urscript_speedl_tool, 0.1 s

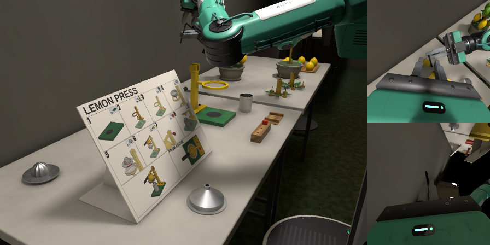R 1 162 1327, -79 1 -61, 56 41 -72, 5. L 19 104 1282, -29 66 69, 95 17 25, 30. Base. Camera 500, 0 39 92, 100 0 0

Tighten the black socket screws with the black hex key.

speedl(in_tool([0.000, 0.000, 0.000, 0.00, 0.00, 0.00]), a=5) # right
rq_move(254) # right
speedl(in_tool([0.009, -0.006, 0.083, 0.04, 0.03, -0.01]), a=5) # left
rq_move(186) # left
set_base([0.000, 0.000, 0.00])
